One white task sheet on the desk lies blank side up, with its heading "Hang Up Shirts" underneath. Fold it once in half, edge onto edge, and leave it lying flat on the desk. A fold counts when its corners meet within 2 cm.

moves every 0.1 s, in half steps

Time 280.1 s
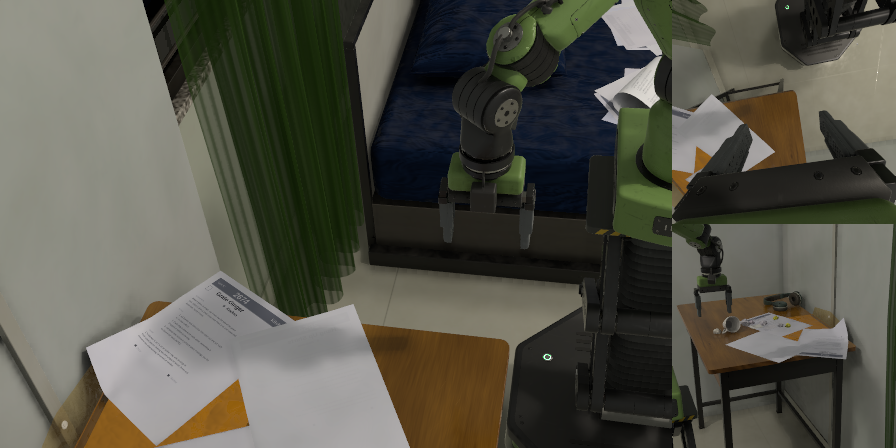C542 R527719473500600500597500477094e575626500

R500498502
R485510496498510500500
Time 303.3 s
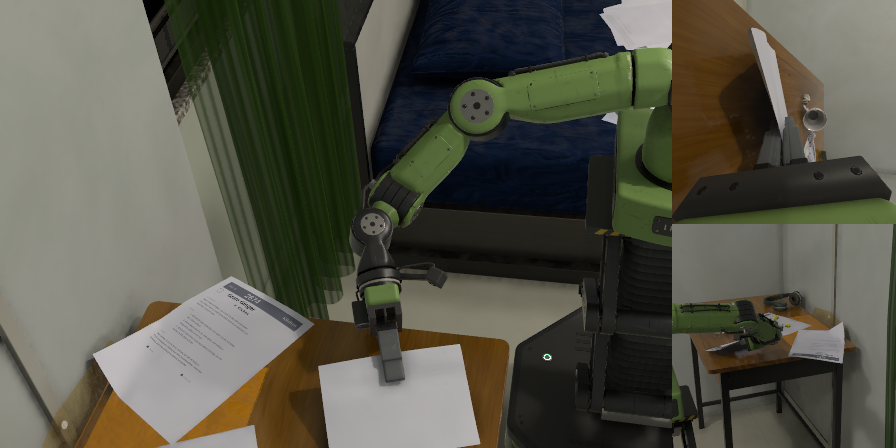C542 R491761446509542410504409459006e531705531

hold
hold
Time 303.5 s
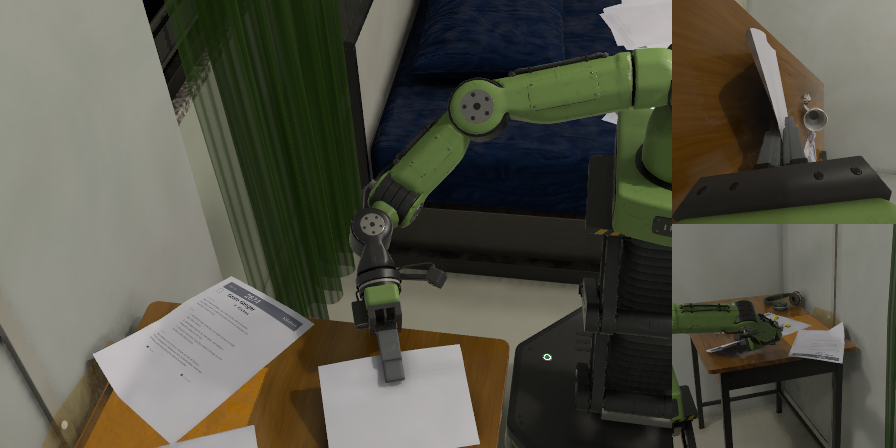C542 R491761446509542410504409458006e531705531

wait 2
R502496502500500500534
hold
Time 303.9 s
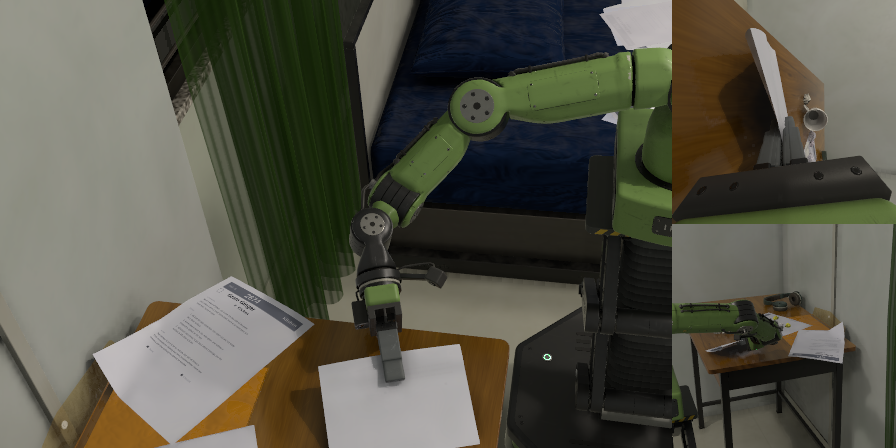C542 R491761446509542410504409458006e531705531

hold
hold
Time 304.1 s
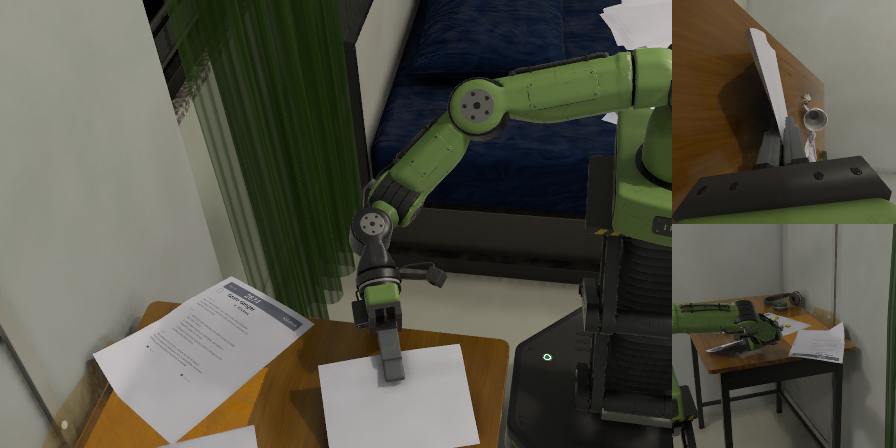C542 R491761446509542410504409458015e531705531

hold
hold
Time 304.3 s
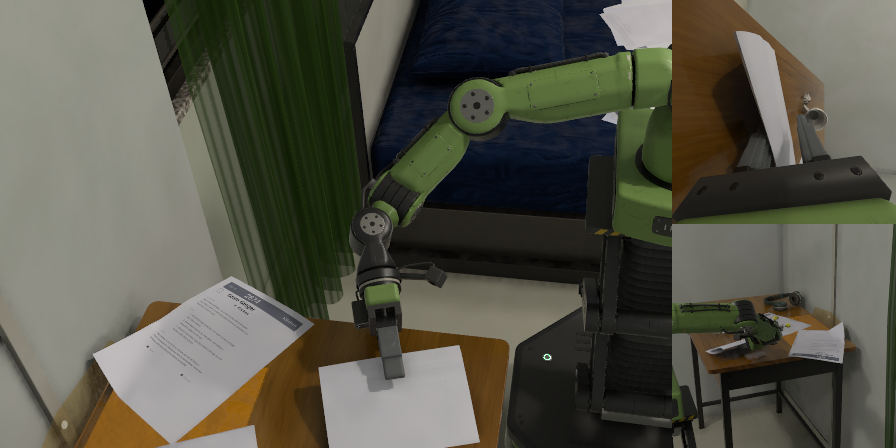C542 R491761446509542410504409458040e531705531

hold
R500498516502500500500
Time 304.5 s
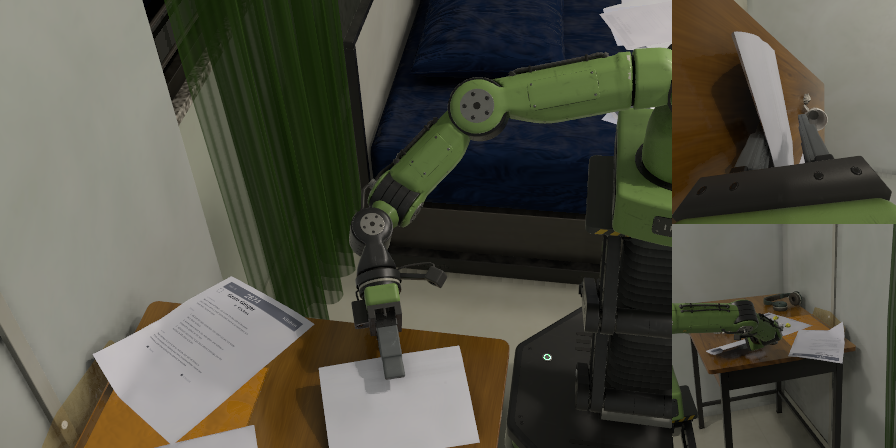C542 R491761446510542410504409458040e531705531

R498500543506500501500
R495502561508500501500
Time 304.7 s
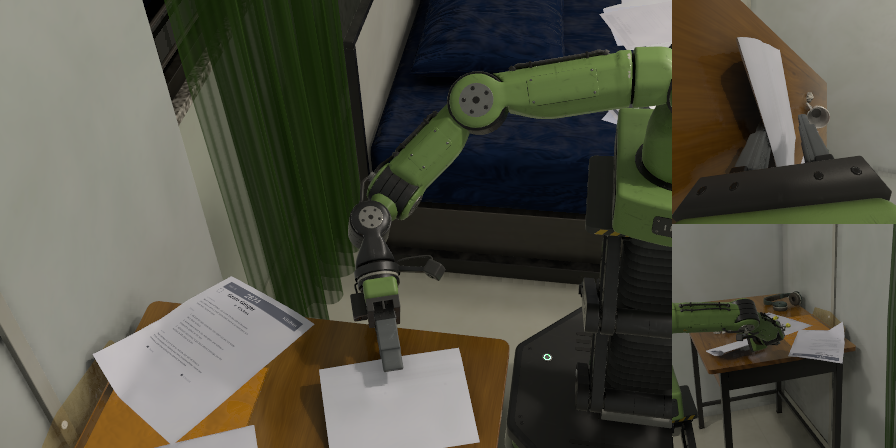C542 R490761452509545411505410456040e531704533

R495502565508500501504
R495496563508500501500
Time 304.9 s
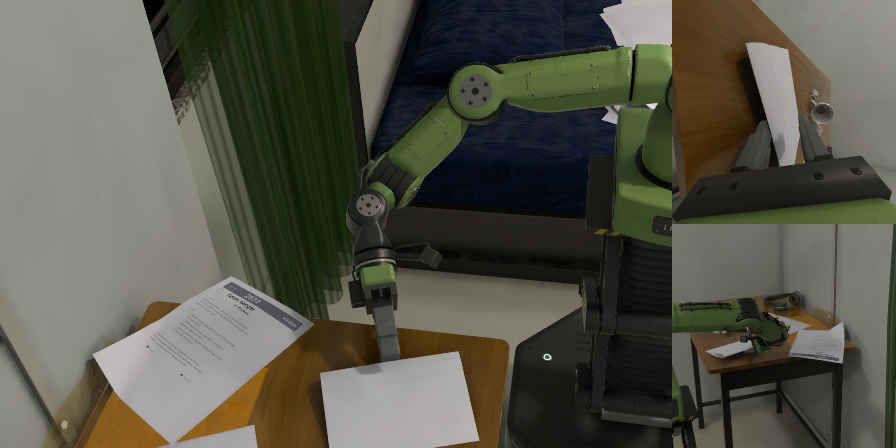C542 R489761459509547412505412453040e531702537

R497486563510500501522
R498462555514500502500
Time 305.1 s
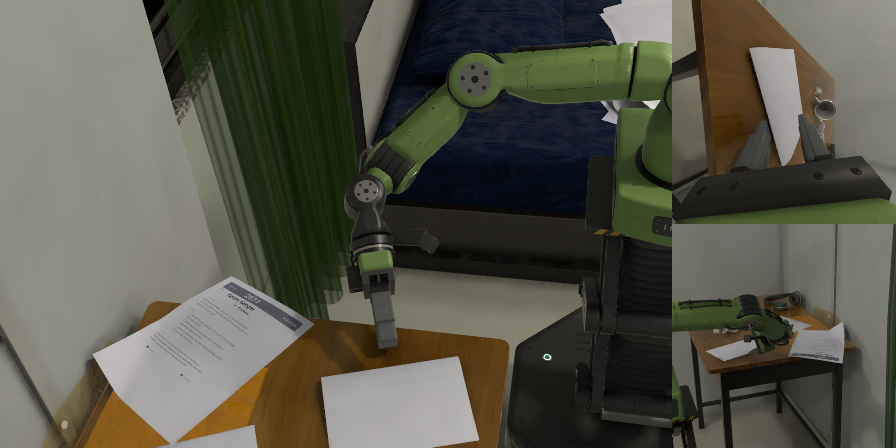C542 R489760465509551414505414450040e532699541

R498436545518498501540
R499416535521498503500
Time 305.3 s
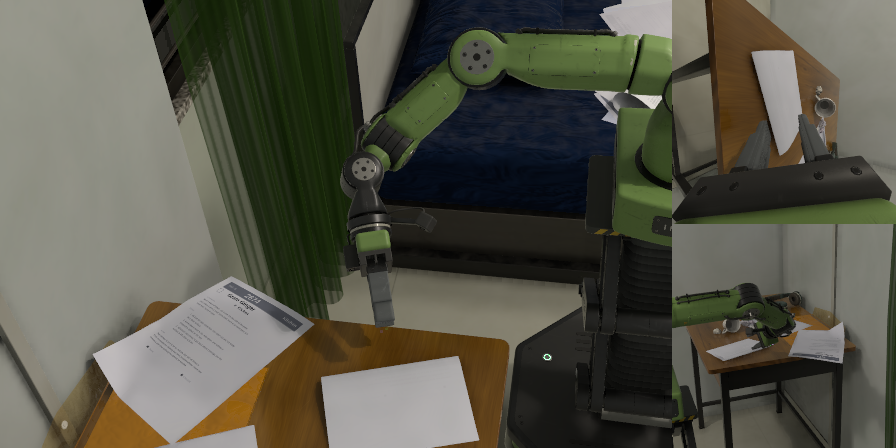C542 R488752469509556418506417444040e532690543

R500408526523500503500
R500430516516500502500
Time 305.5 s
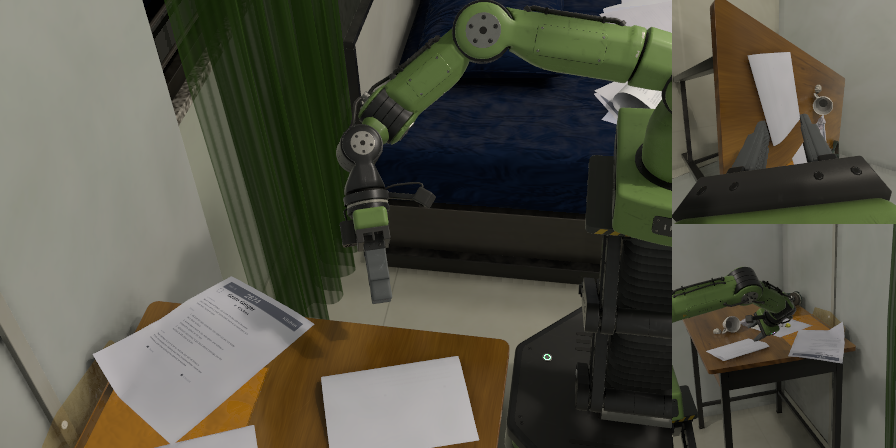C542 R488743472507563423507422437052e534678543

R503466506
R502492500
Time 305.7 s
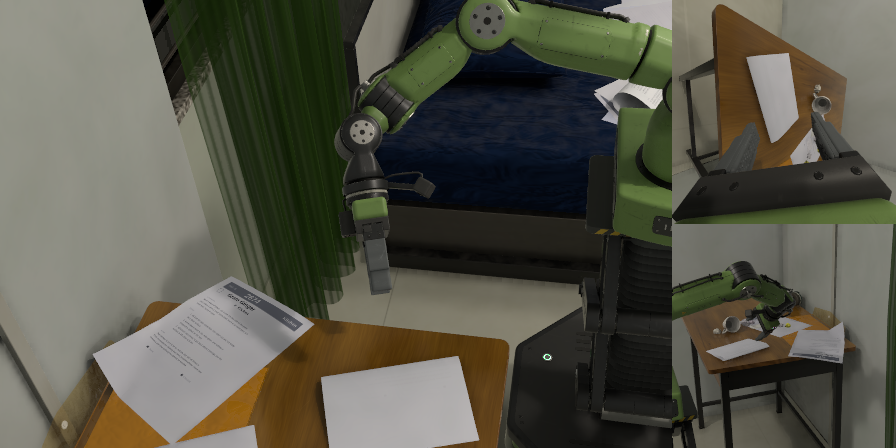C542 R488741472508564424507423436080e535674543

hold
R502498500500500500500
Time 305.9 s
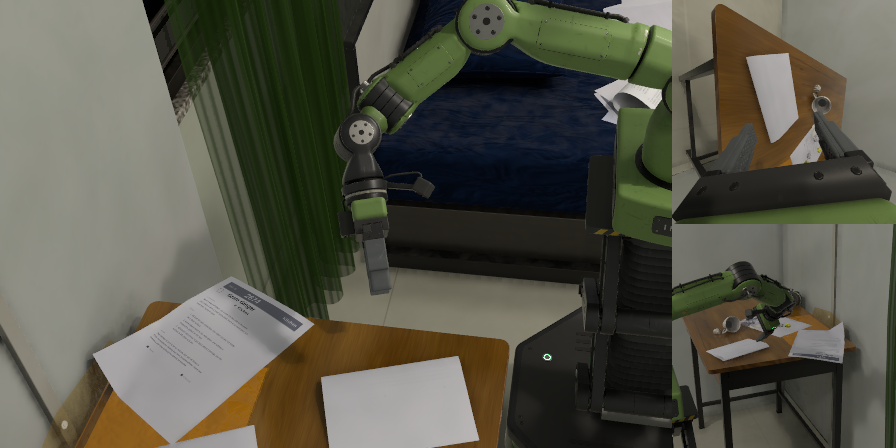C542 R488741472508564423507423436080e535674543

hold
hold
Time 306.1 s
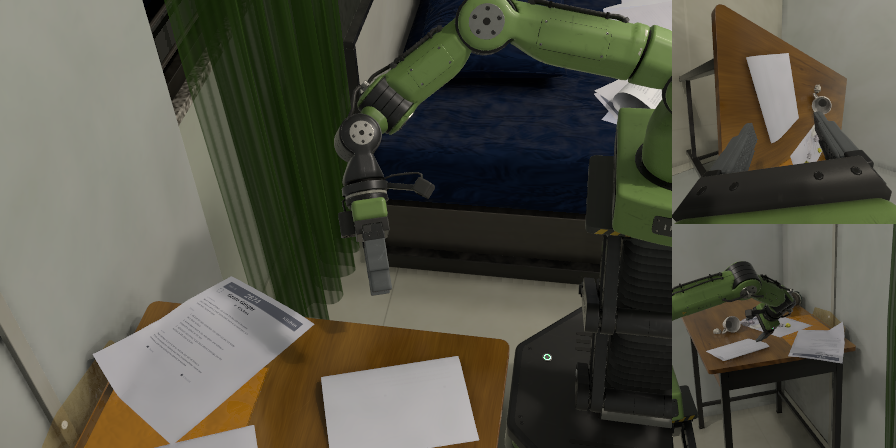C542 R488741472508564424507423436080e535674543

hold
hold
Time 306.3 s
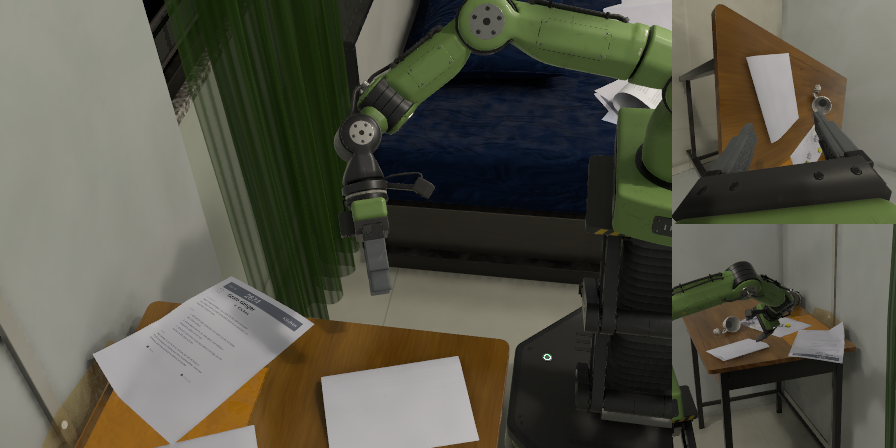C542 R488741472508564424507423436080e535674543

hold
hold
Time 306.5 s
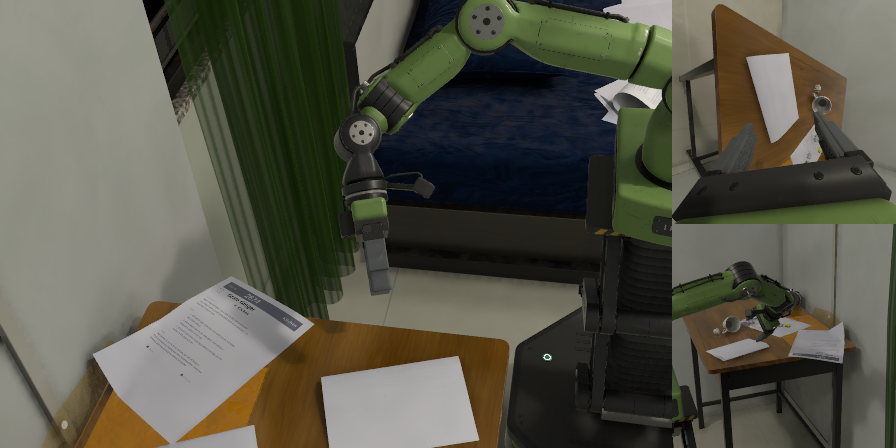C542 R488741472508564424507423436080e535674543

done
